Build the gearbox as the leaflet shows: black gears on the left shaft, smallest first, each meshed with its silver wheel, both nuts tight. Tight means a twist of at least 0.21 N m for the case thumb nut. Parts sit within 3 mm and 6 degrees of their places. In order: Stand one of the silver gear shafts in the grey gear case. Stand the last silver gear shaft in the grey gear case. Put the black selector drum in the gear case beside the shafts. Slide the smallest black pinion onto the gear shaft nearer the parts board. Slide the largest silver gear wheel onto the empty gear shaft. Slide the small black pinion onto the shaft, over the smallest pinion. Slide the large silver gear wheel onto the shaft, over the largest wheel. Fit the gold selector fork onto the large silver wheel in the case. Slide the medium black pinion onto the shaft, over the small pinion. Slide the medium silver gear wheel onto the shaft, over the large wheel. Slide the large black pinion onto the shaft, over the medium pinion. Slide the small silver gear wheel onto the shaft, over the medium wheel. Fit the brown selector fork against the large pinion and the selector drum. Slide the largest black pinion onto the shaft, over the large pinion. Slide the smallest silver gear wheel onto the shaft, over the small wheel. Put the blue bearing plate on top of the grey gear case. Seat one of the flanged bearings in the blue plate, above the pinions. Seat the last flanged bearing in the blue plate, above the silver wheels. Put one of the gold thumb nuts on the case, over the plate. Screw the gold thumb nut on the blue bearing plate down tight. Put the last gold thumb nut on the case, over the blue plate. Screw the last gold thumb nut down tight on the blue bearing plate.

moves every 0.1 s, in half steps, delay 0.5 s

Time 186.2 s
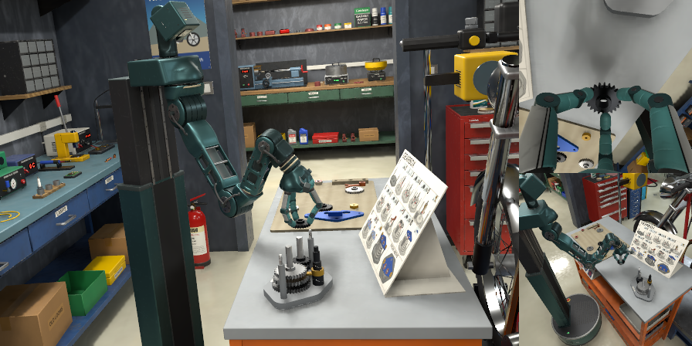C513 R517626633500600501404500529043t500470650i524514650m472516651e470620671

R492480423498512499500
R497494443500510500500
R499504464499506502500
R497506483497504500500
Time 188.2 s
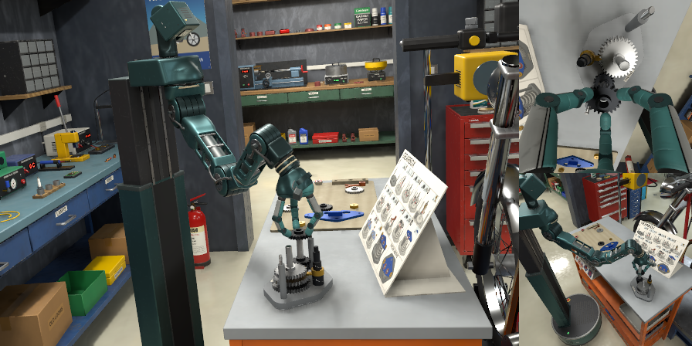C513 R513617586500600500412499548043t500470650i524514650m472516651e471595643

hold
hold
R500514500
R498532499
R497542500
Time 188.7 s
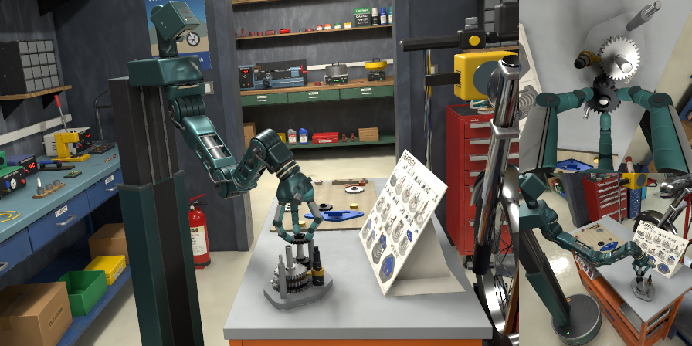C513 R513620586500600500412500548043t500470650i524514650m472516651e470597644

R498538503
R498530503
R497520500
R497510500
hold
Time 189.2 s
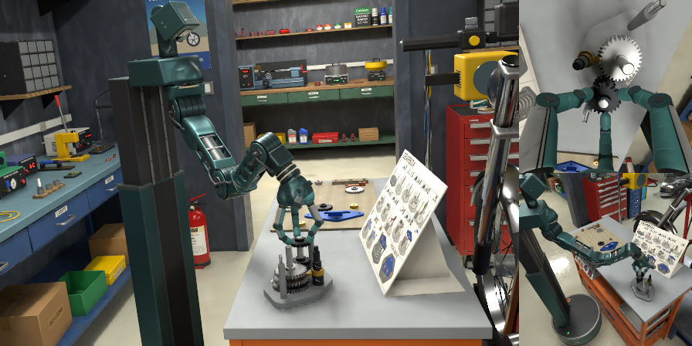C513 R513623586500600500412500548043t500470650i524514650m472516651e470598645

R500498500
hold
hold
R502498501t500511496i486492494m518489492
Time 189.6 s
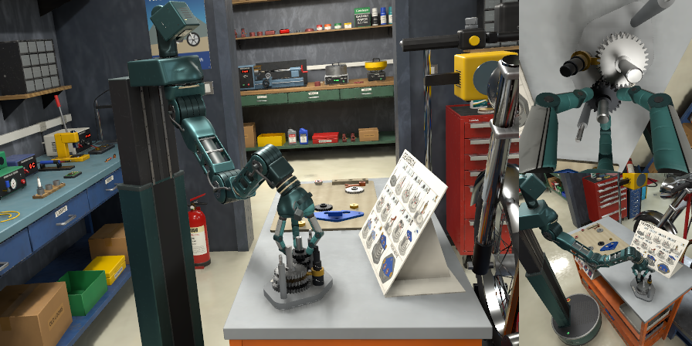C513 R512630586500600500412500548043t500470650i524514650m472516651e469602647

R504496501t500499500i499499500m505497498
Rt500492502i508505502m495503501
R502494501t500490502i510506502m493504501
R500474500i509505502
R501452498t500497501i504502501m497502501
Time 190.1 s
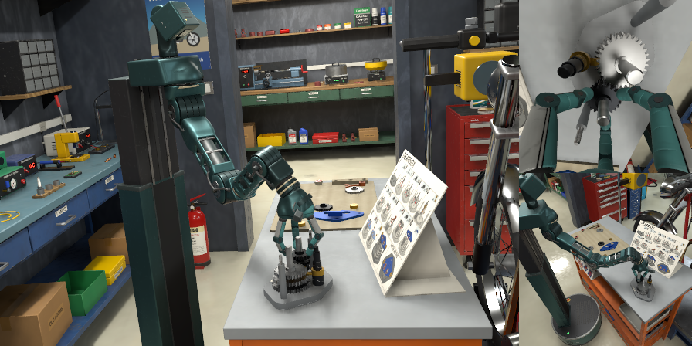C513 R512631586500600500412500548043t500470650i524514650m472516651e469602647

R502444501500498500500
R506446509500496500500
R518452526500490500500
R533458544502484501500
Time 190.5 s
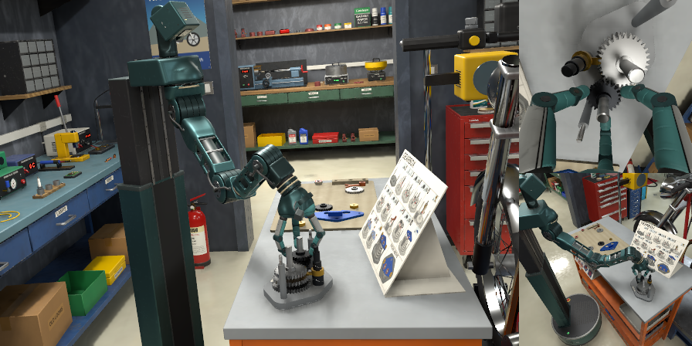C513 R513629587500600500412500548057t500462652i532518652m468518652e469601647

R547464564502476501500
R557470578500472500500
R559478585500472500500
R561482586502472501500t500498500i502501500m498501500
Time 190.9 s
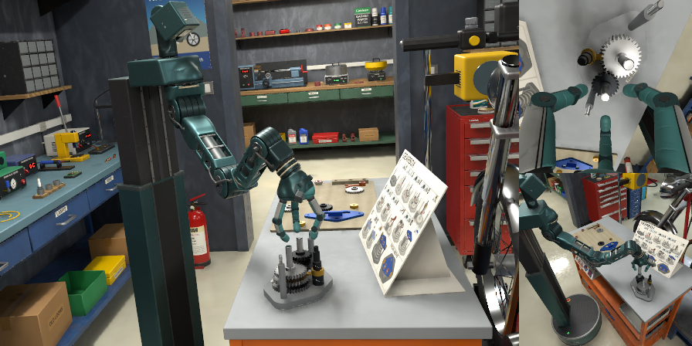C513 R514618588500600500411500546061t500461653i534520652m466520653e471597645

R562486588503474500500t500492500i507504500m493504500
R564486589501478498500t500489500i510506500m490506500
R561490594500480500500
R557494596502482501500
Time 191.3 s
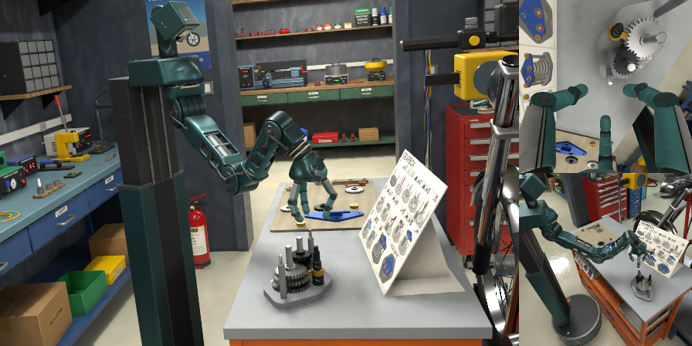C513 R524610602500600499404500529061t500461653i534520652m466519653e477596648

R554496596502482501500
R553496598501484498500
R550496598501484498500
R547498601500484500500
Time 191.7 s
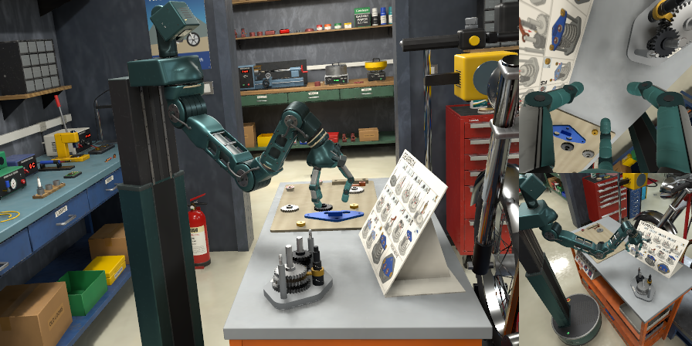C513 R538607621500600500401500511079t500452653i541524652m459524653e486596655

R545502602500484500500
R541506599502484501500
R539510600502486501500
R537514601501486498500
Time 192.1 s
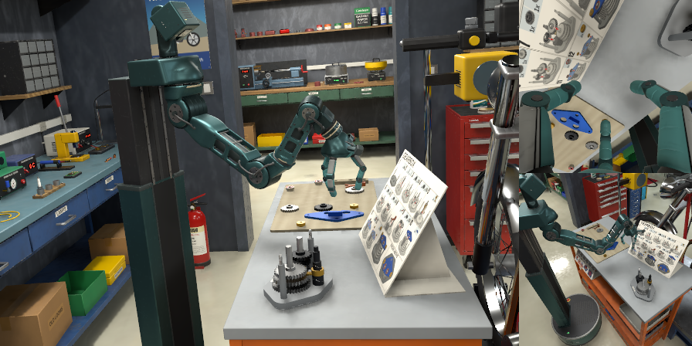C513 R550606642500600500400500498084t500450653i544525652m456525653e494597666

R534518599501484498500
R530520598500484500500
R529520600500486500500
R528522604501486498500
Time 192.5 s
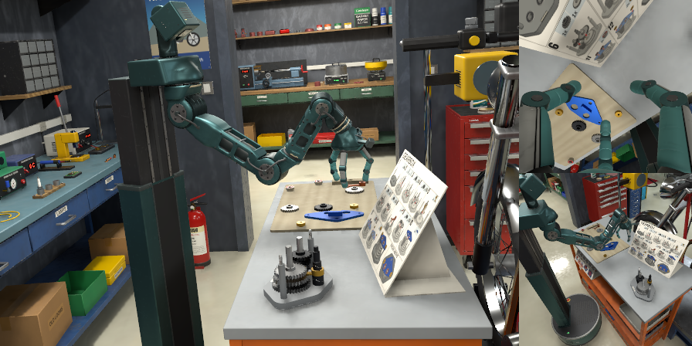C513 R559607664499600500401499486084t500450653i544525652m456525653e501598678

R526524603501486498500
R523526604500486500500
R519526603500488500500
R515526605501488498500
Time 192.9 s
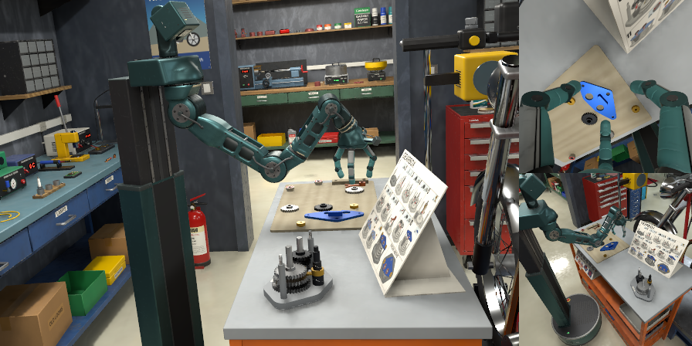C513 R566611686499600500403499475084t500450653i544525652m456525653e504600691

R515530605501488498500
R516534603500486500500
R516534603500486500500
R516536603501486498500
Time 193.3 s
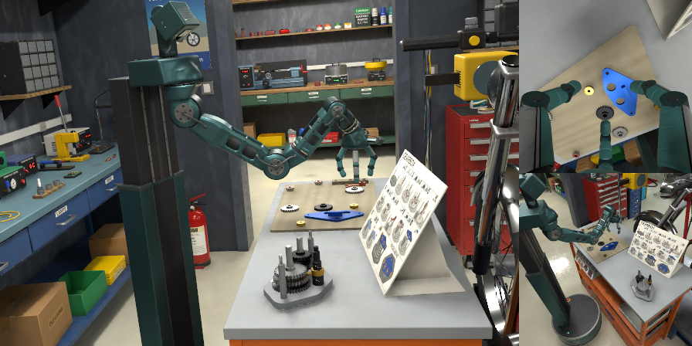C513 R572616708499600500406499465084t500450653i544525652m456525653e505601703

R515536602501488498500
R512536603501488498500
R509536603501486498500
R509538600501486498500
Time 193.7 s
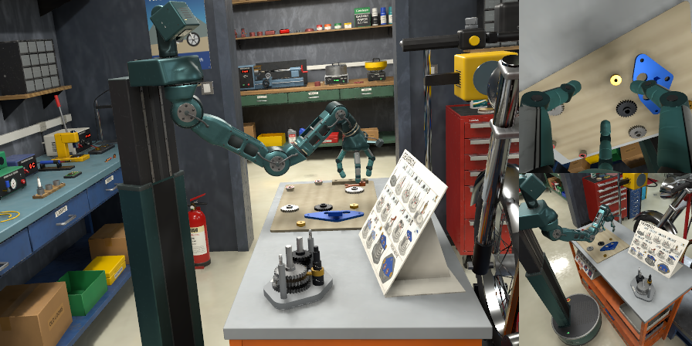C513 R575623731499600499410499456084t500450653i544525652m456525653e505601715

R510534591501488498500
R507530579501490498500
R505522558501492498500
R506514536501494498500
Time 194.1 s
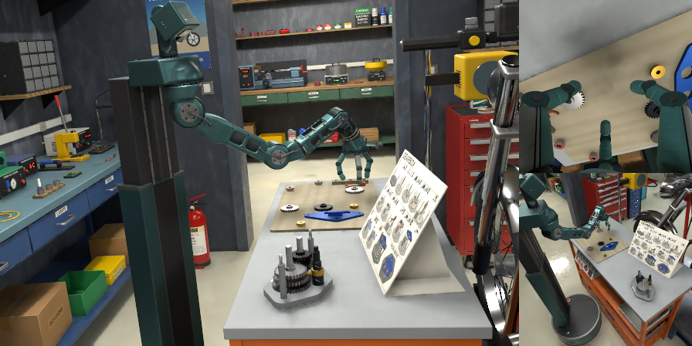C513 R578631754499600500415499448084t500450653i544525652m456525653e505598726

R504504518
hold
hold
hold
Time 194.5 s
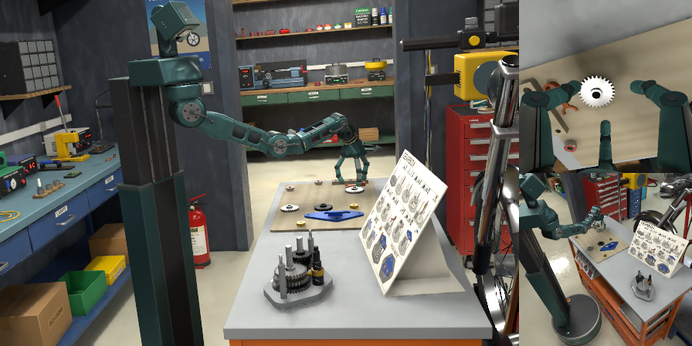C513 R580639772499600499420499440084t500450653i544525652m456525653e506591736

R501516496500502500500
R499532494500504500500
R498538496
R498532499
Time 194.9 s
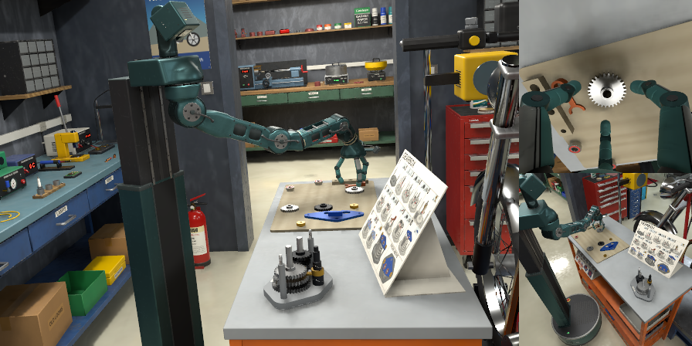C513 R580640776499600500421499439084t500450653i544525652m456525653e506587739

R497520500
hold
hold
Rt500503500i498499500m502499500
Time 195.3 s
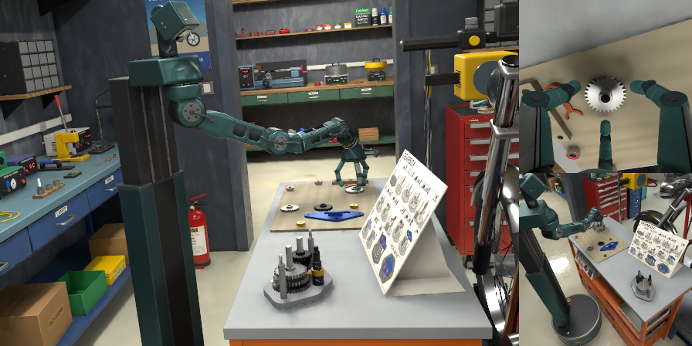C513 R580644775499600500420499440084t500450653i544525652m456525653e506588739

Rt500508500i493496500m507496500
Rt500512500i490494500m510494500
Rt500512499i490494500m510494500
Rt500502499i494497500
Rt500510497i489493497m511494497
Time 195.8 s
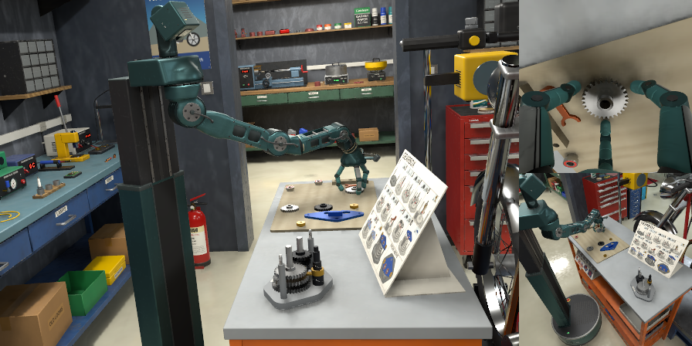C513 R580647775499600500420499440084t500450653i544525652m456525653e506589739

Rt500520494i477487492m523487492
Rt500527491i469482487m531482487
Ri471483488
Rt500527492m532481487
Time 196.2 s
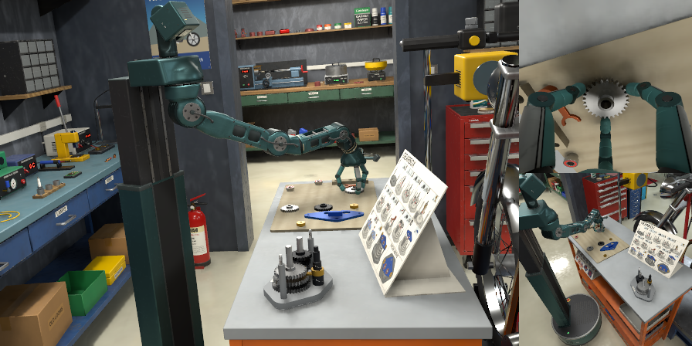C513 R580647775499600500420499440070t500458653i537522653m462522653e506589739

R499506502500500500500t500521493i475485489m528484488
hold
hold
hold
R500504500
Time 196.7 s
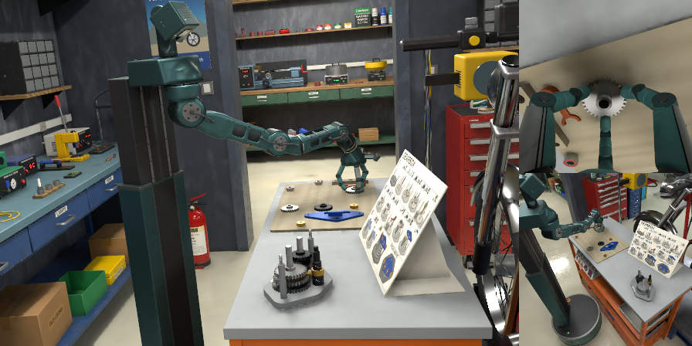C513 R580647775500600500420500441055t500465651i530517651m467519651e506589739

R498486499
R498466499
R502456501
R500460503
R499474502
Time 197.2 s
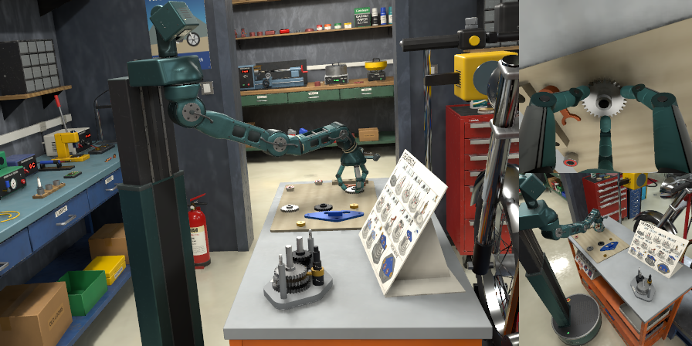C513 R580647775500600500420500440056t500464651i530517651m467519652e505589738

hold
hold
hold
R498496476500504500500
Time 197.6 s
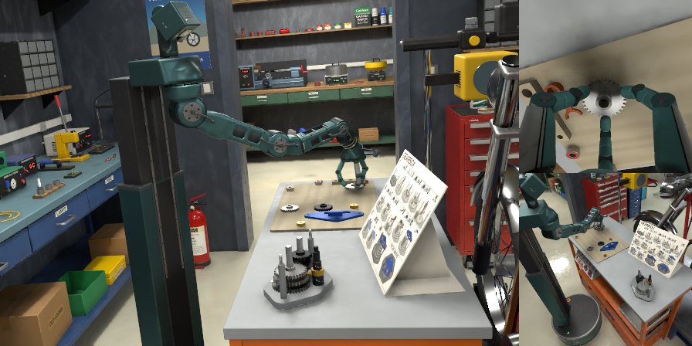C513 R580642775500600500420500441056t500464651i530517651m467519652e505590738

R493492448500506500500
R490492419500510500500
R487492399500514500500
R483492391502516501500
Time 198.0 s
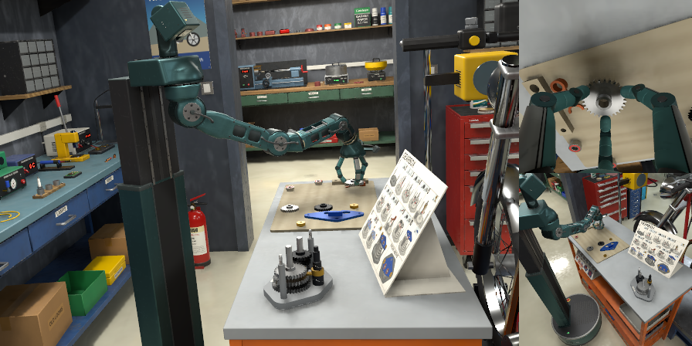C513 R580639775500600500420500440056t500464651i530517651m467519652e506589739

R483488391502516501500
R484486389499516502500
R486486386499518502500
R485488388499518502500
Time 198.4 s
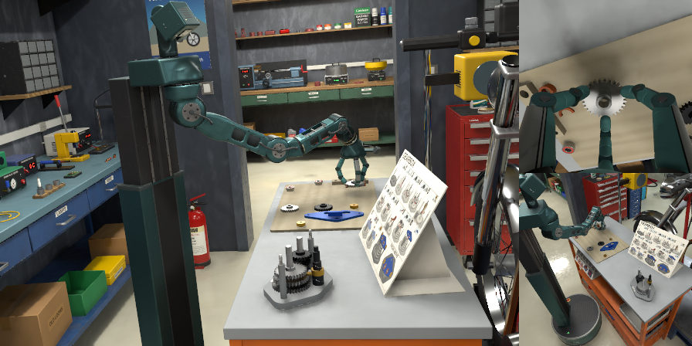C513 R579638765500600500417500444056t500464651i530517652m467519652e504596733

R482488388499518502500
R481490390499516502500
R483490391500516500500
R480492391500512500500
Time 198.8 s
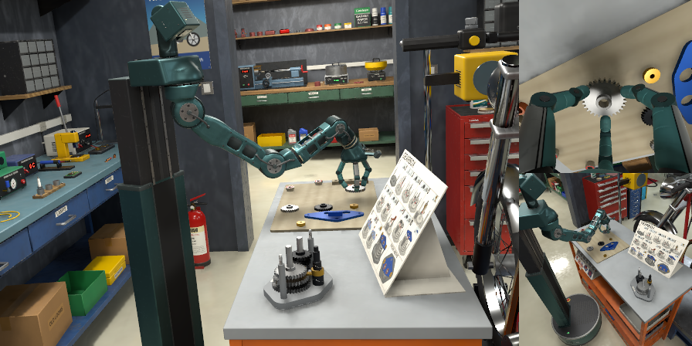C513 R575636742500600501411500454056t500464651i530517652m467519652e500605721

R477490392499510502500
R474486397
R470482399
R465480398498498499500
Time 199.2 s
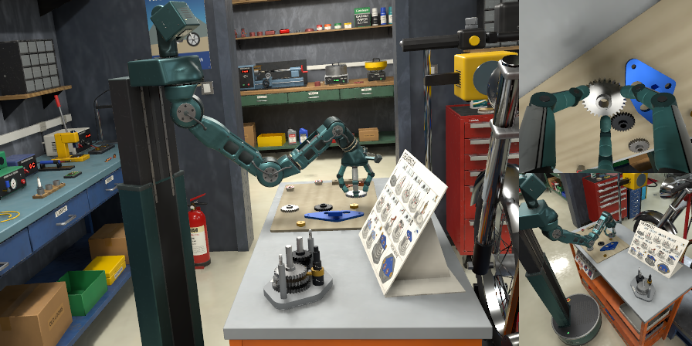C513 R572634718500600500406500467056t500464651i530517652m466519652e498609710

R462480396498494499500
R459478396500494500500
R458476398500494503500
R454474400499494502500
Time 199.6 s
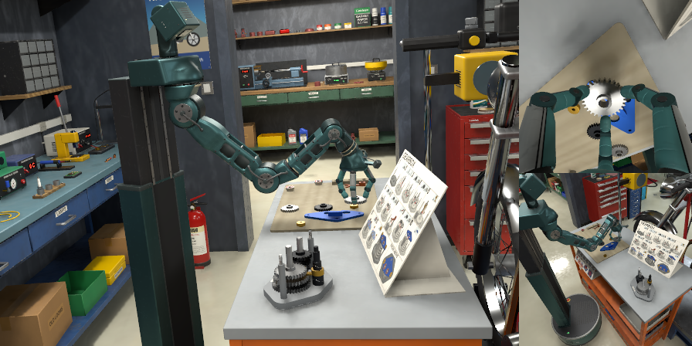C513 R567632695500600501404500474056t500464651i530517652m467519652e496611698

R452474403
R448474405500502500500
R447474407500508500500
R447474407500516500500
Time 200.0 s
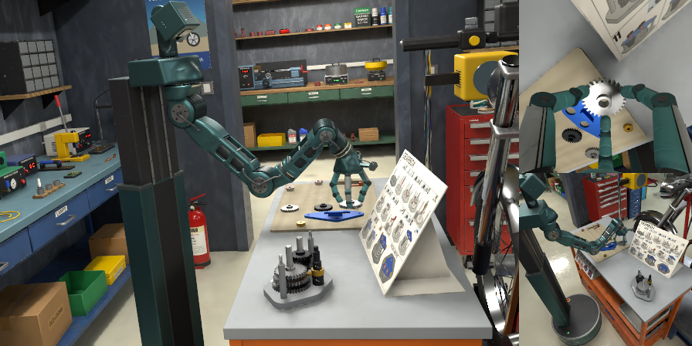C513 R559628672500600500404500471056t500464651i530517652m467519652e493610686

R447474407500522500500
R445470408500528500500
R443470412499532502500
R436474411499532502500
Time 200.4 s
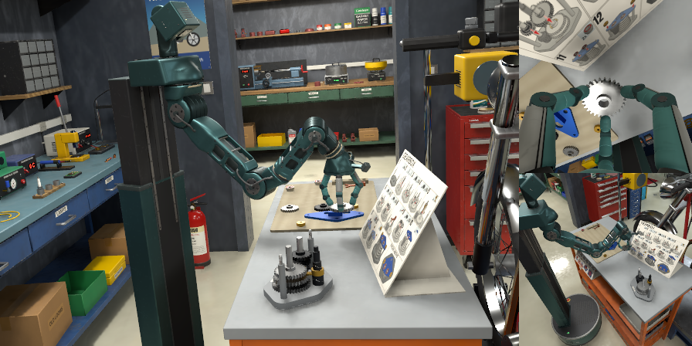C513 R549623651500600500405500469056t500464651i530517652m467519652e489608673

R433478409500532500500
R432484411500530500500
R433486412500528500500
R432492413499526502500
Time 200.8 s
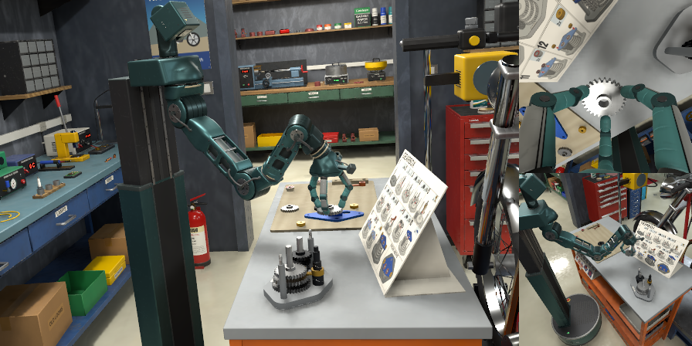C513 R537617631500600500401500484056t500464651i530517652m467519652e484604661

R434496415499524502500
R440502419500522500500
R447506427498520499500
R460508446497516500500
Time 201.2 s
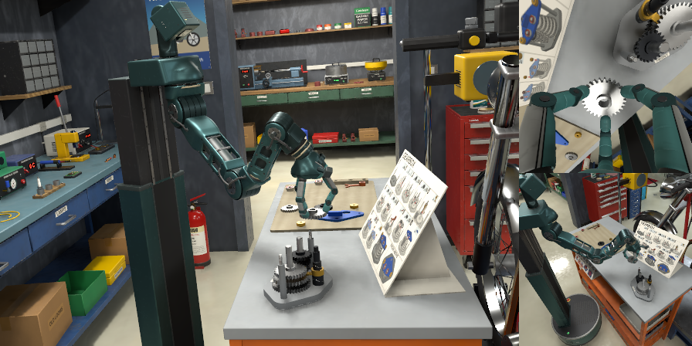C513 R523613611500600500400500508056t500464651i530517652m467519652e477600651

R476506465497512500500
R492502484
R498500496500502500500
hold
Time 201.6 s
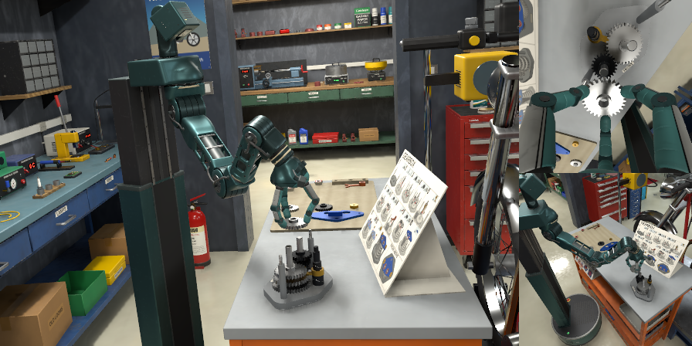C513 R509612593500600501403499526056t500464651i530517652m467519652e469596643

hold
R503496485
R508496466
R509498454
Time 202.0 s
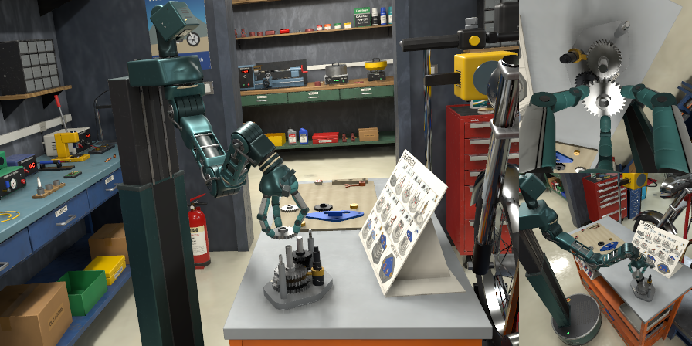C513 R503614584500600500406500534056t500464651i530517652m467519652e465594640

R509502454498498499500
R505506466
R503512482
R502512494
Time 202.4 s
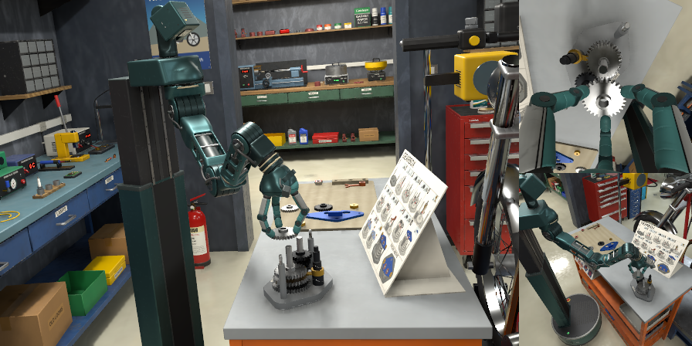C513 R503614583500600500406500535056t500464651i530517652m467519652e465593639

R501512498
R500514500
R500514500
R500508500
